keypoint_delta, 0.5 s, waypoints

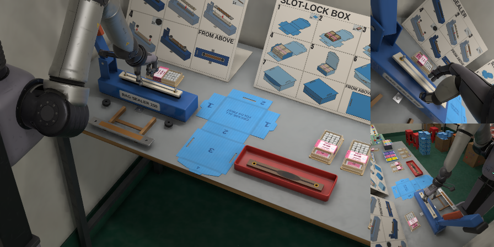R -152 1128 1474, -1 100 1, 51 0 86, 38, tips 12 14 104, 20 65 105, 6 65 106, -8 34 55. Camera 1239, -2 67 75, 100 3 0

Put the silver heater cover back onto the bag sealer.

R427560372502501493505501501t500500500i500500500m500500500r500500500
